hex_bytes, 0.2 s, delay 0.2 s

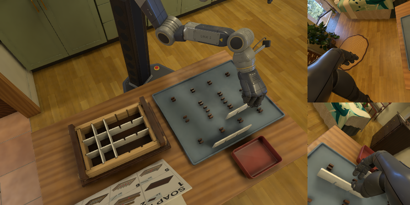R 332 661 394, 4 100 -7, 45 -8 -89, 11, tips 15 34 125, 24 60 125, 6 60 125, -10 40 66, -22 39 60. L 394 493 789, 0 100 0, -83 0 55, 96, tips 15 12 123, 21 -106 124, 4 -106 125, -13 -107 122, -28 -104 102. Base. Camera 759, -4 86 51, 100 5 0

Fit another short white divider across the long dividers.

7FD808810800800800E3D800800800800800800800800800800800800800800800800800800800800800000800800800800800800800800800800800800800800800800800800
